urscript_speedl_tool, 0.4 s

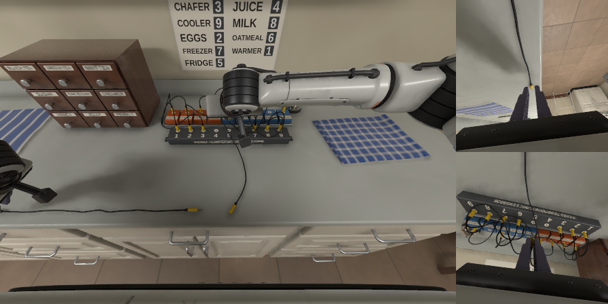R 4 328 433, -7 71 70, -100 -1 -9, 9. L -582 400 158, -71 71 -1, 2 0 -100, 17. Base. Head 0 50. Camera 450, 0 77 64, 100 0 0

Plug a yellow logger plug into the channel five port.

speedl(in_tool([0.050, 0.000, 0.075, 0.00, 0.00, 0.00]), a=5) # right
rq_move(255) # right
speedl(in_tool([0.000, 0.000, 0.000, 0.00, 0.00, 0.00]), a=5) # left
rq_move(222) # left
set_base([0.000, 0.000, 0.000])
set_head([0.00, 0.00])
